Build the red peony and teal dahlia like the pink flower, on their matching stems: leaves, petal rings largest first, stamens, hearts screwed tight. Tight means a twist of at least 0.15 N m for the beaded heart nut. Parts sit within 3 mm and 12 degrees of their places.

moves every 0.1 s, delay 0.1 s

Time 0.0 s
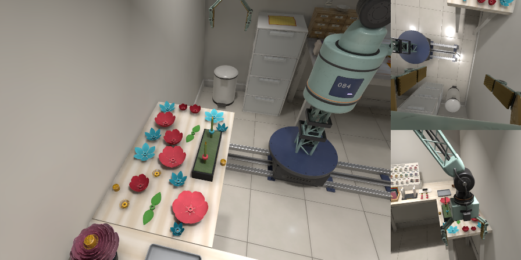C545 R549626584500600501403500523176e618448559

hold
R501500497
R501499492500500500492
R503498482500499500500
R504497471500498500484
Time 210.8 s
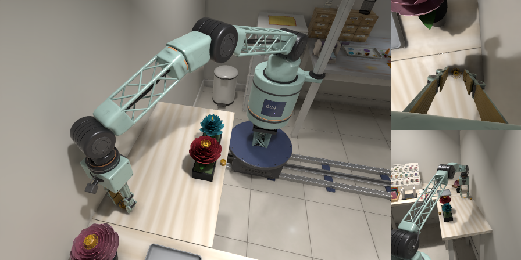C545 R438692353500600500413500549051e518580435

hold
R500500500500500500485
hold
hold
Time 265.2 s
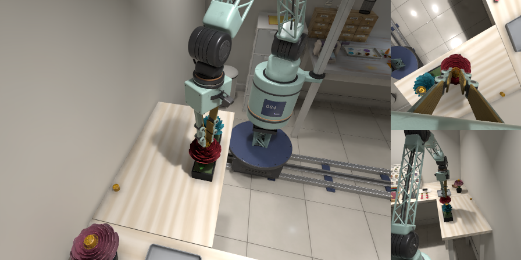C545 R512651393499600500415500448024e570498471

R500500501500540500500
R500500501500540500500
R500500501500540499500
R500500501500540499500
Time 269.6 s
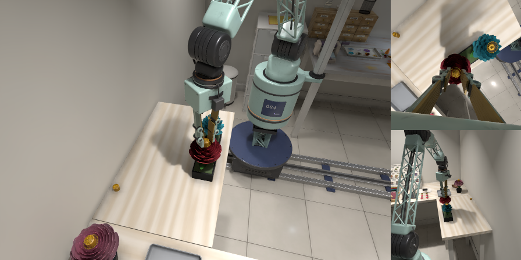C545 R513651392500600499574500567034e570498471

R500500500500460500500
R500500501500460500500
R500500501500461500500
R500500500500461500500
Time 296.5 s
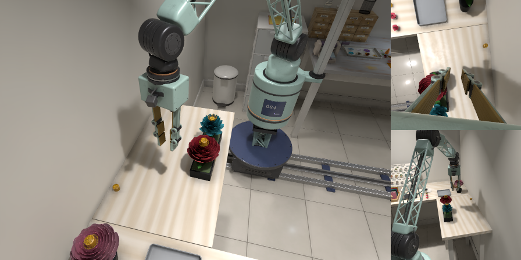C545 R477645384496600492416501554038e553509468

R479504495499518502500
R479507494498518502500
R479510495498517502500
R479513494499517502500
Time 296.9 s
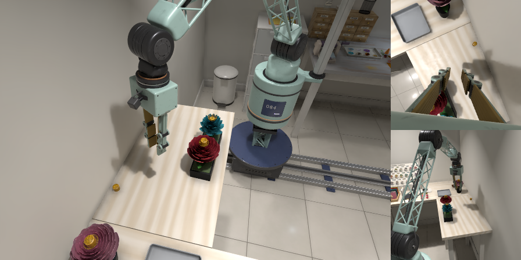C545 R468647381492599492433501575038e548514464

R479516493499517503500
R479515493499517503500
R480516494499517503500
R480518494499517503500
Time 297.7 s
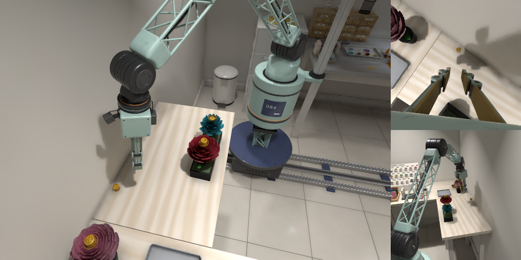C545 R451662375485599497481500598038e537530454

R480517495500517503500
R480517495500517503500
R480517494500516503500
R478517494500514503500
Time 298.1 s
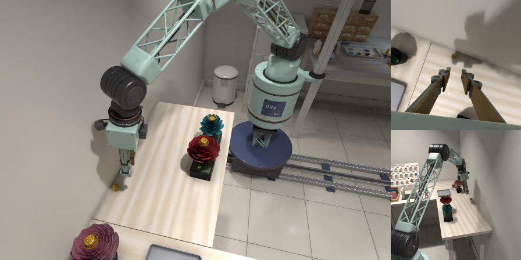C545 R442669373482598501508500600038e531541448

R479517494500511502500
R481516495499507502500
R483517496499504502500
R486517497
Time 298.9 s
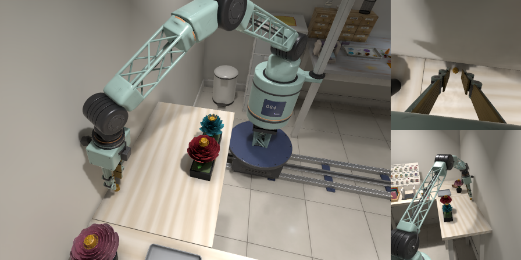C545 R429683369481598504523500597038e523558443

R500505500
R500501500
hold
hold
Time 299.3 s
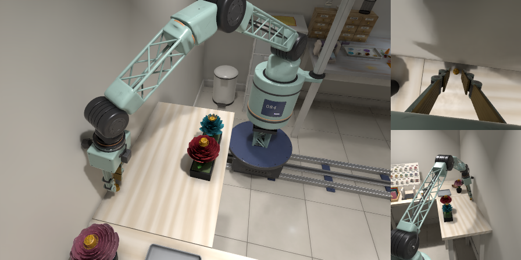C545 R428685369480598504523501597038e523558443

hold
R501502500
R501505500
R500509500
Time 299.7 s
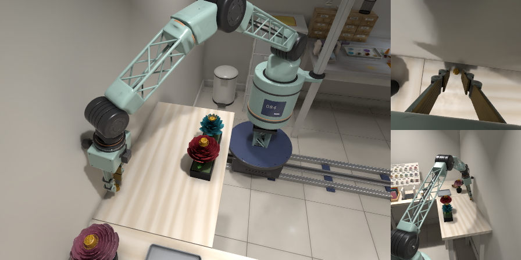C545 R429686369480598504523501597038e523559443

R500512501
R500513501
R500512500
R500509500
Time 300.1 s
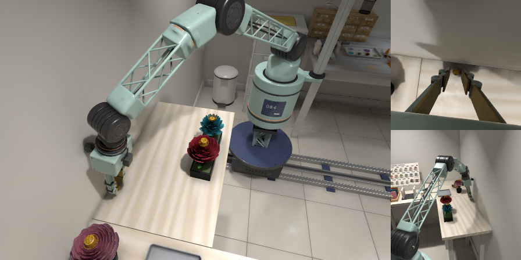C545 R429691369480598504523501597038e522561442

R500506500
hold
hold
hold
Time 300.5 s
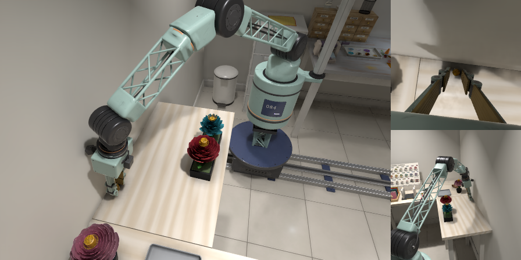C545 R429692369480598504523501597038e522562442

R500500500500500500495
hold
hold
hold
R500500500500500500489
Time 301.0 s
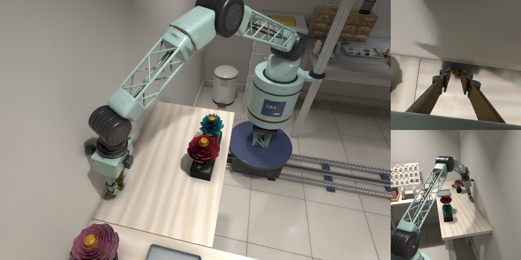C545 R429692369480598504523501597033e522562442

hold
hold
hold
R500500500500500500492
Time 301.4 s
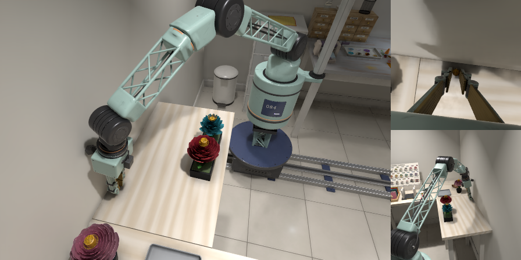C545 R429692369480598504523501597024e522562442

hold
hold
R500500500500500500504
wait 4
R500497500
R500492499
R500483499
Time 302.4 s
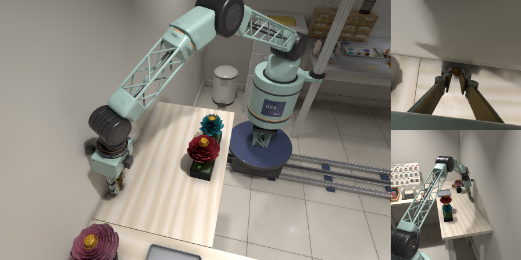C545 R429692369480598504523501597024e522561442

R501476500
R504469502
R507466505
R512465508501498499500
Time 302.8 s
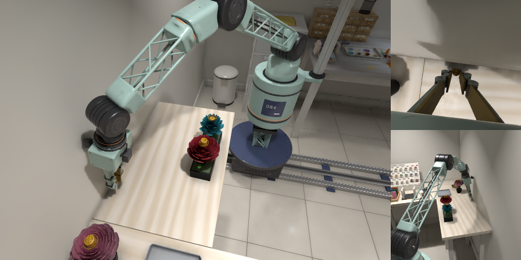C545 R430680369480598503523501597024e525553445

R517464512501495499500
R524463516501492499500
R529462520501489499500
R533462523501486499500
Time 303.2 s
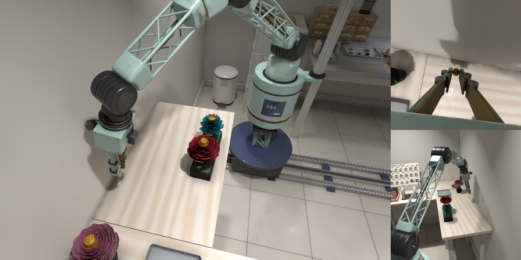C545 R438665375479598501513501599024e534534453

R536463524501484498500
R536466523502484498500
R535470523502484497500
R535477523502484497500
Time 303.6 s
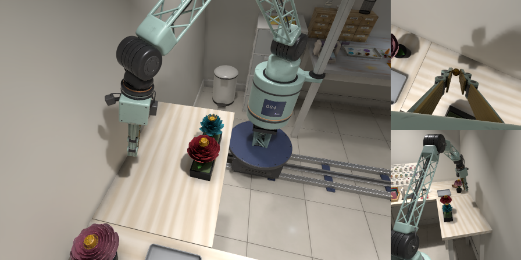C545 R453649386478597496489501599024e548513466

R534485522501484498500
R534494522502483498500
R534498523502483498500
R534499523501484498500
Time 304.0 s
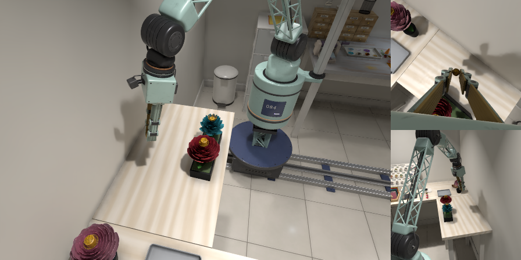C545 R468644396479597492464500593024e558501477

R534499523501484498500
R534499522501484498500
R534500522501483497500
R534500522501483498500
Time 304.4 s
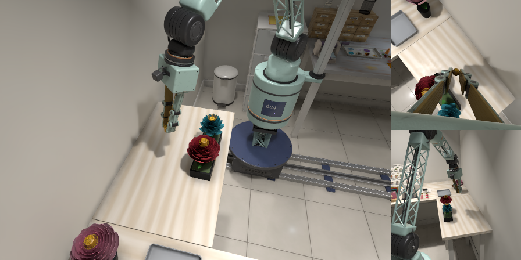C545 R483644406482597487442500582024e567492487

R534500522501484498500
R534501522501484498500
R533501523501483498500
R534500523501483498500
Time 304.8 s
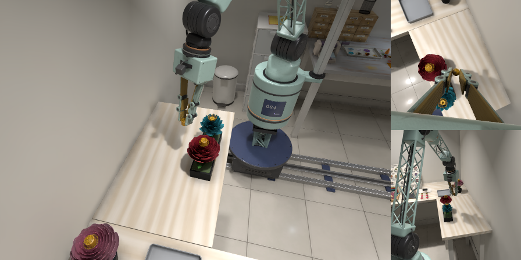C545 R498644416485597483423499564024e576485496

R534499522501483498500
R533500520502483498500
R530501519502484498500
R524501516501485498500
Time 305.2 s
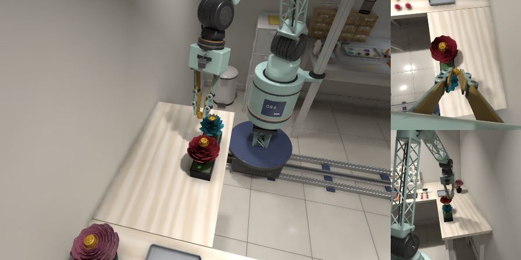C545 R512644426490598481409499542024e584481504

R519500513501485498500
R513502509501488498500
R509504506501492499500
R504506503501496499500
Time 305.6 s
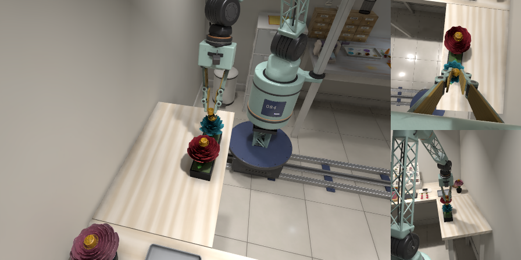C545 R520644431495598480403499524024e586479507

R501508501
R500507500500499499500
R500504500
hold
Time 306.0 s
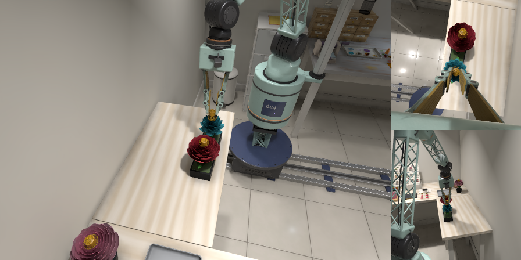C545 R520647432496598480402500521024e584480505

R500501500
hold
hold
R500501500
R501502500
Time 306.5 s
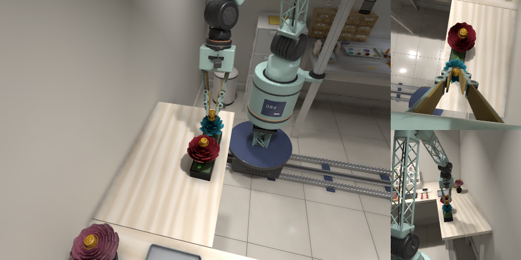C545 R520647432496598480402500521024e584480505

R501503500
R501503500
R501503500
hold
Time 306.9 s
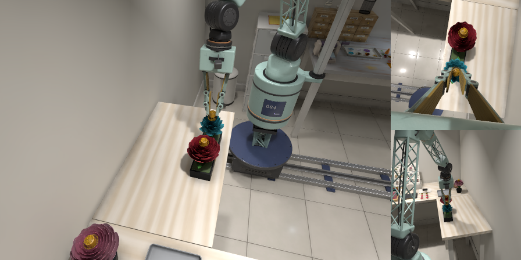C545 R521649432496598480402500521024e583480505

hold
R500500500
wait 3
R500501500
R500502500
R501502500
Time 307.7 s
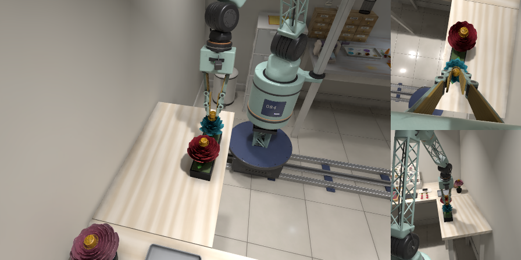C545 R521649432496598480402500521024e583481504

R501502500
R500503500
R500503500
R500502500500500500500
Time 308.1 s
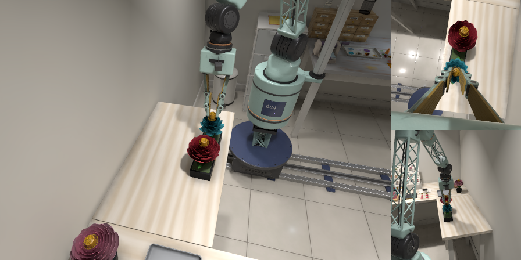C545 R521651432496598480402500521024e582481504

R500501500
R501501500
hold
hold
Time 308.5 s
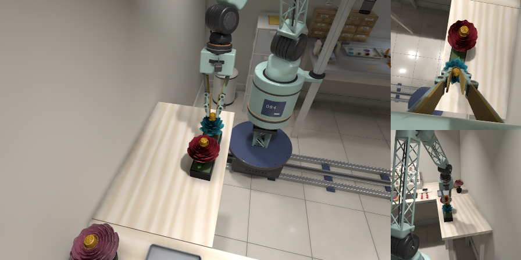C545 R521651432496598480402500521024e582481504

R501501500500503500500
R501501500500507500500
R501501500500511500500
R501501500500515500500
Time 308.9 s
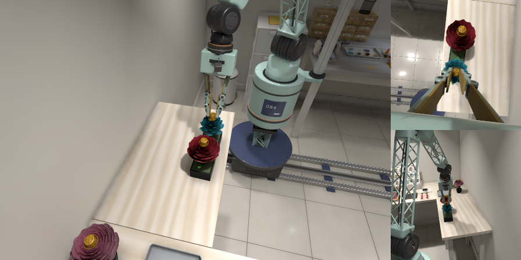C545 R521651432494598481405500531024e583481504

R502501499500517500500
R502501499500518500500
R501501499500518499500
R501501499499518499500
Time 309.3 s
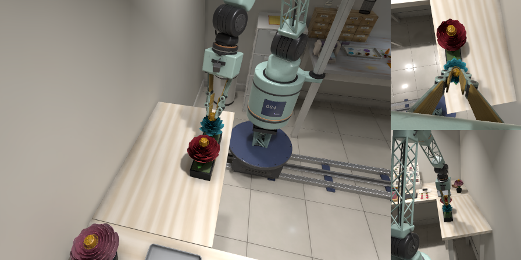C545 R522651432488598484417499555024e586480503

R501501500499519499500
R501501500499519499500
R500501499500519499500
R500501499500518499500
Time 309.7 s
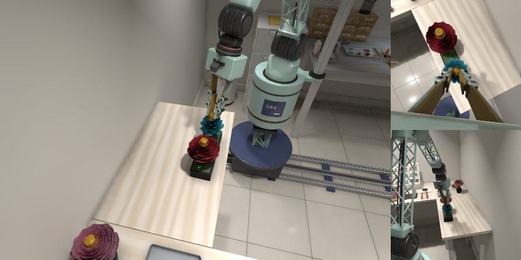C545 R523651431484598487436500577024e587480501

R501501499500518500500
R501501499499519500500
R501501499499519500500
R500501499499518500500
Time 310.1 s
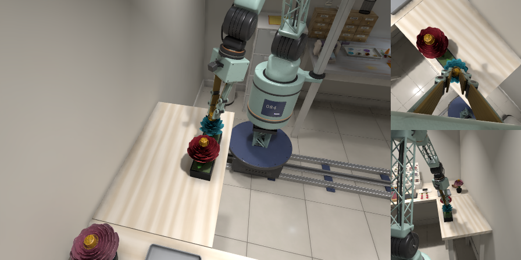C545 R523651430481598492461500592024e588481499

R500501499500518500500
R500501499500519500500
R500501499499519500500
R500501499499518500500
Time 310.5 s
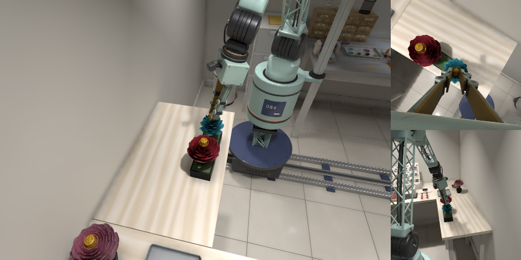C545 R523651430479598498489500599024e589482496

R500501499499518500500
R500501499499519500500
R499501499499519499500
R499501499499518499500
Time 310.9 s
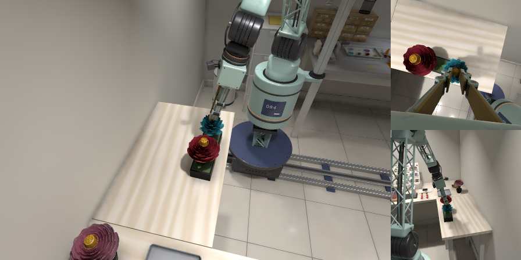C545 R523651429480598504518500598024e588483492

R499501499499518500500
R499501499499518501500
R499501499500519501500
R499501499499519500500
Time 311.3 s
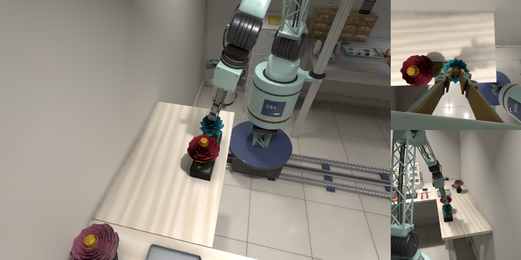C545 R523651428482598509545500589024e586485489

R499501499499518500500
R498501499499518500500
R498501499500519501500
R498501499499518501500
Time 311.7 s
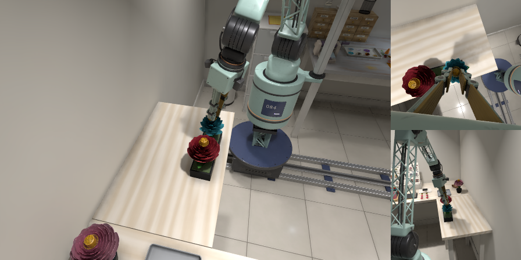C545 R523651427486598514569499573024e584487485

R499501498499518501500
R498501498499518500500
R498501498499518501500
R498501499499518501500
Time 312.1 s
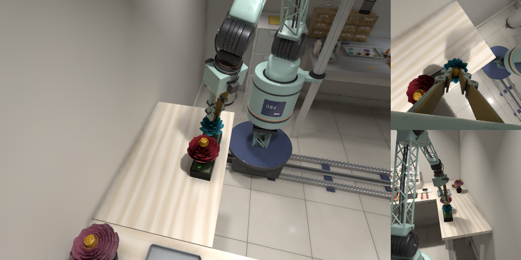C545 R522651427490598518586500551024e581489483

R498501499499519501500
R498501499499519500500
R498501499499518501500
R498501499499518501500
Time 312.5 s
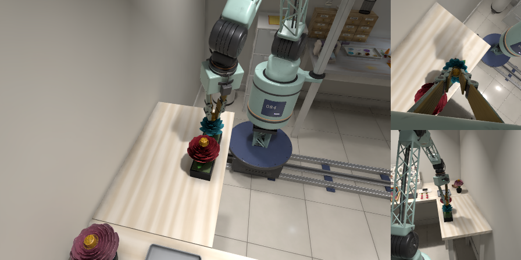C545 R521651426495598520597500524024e578490481

R498501499499519501500
R498501499500519500500
R498500499500518501500
R498500499499518501500
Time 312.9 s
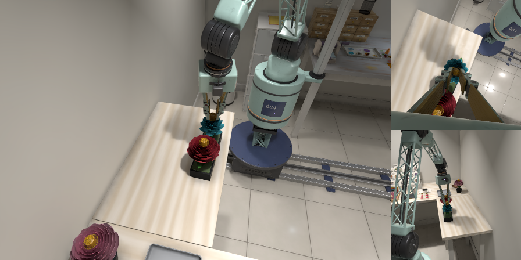C545 R521651426501598521600500495024e575492480

R498500500499517501500
R498500500499516500500
R498500500500512501500
R498500500500508501500
